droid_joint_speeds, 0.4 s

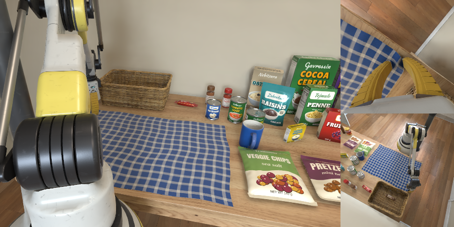R joints -71 58 128 0 90 70, 260 649 766, 0 1 -100, -1 100 1, 34. Torso joints 41. Camera -12 -364 1284, 52 72 -46, 82 -56 5

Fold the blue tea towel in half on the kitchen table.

[0.00, -0.01, 0.03, 0.00, 0.00, -0.01, 0.86, 0.000]
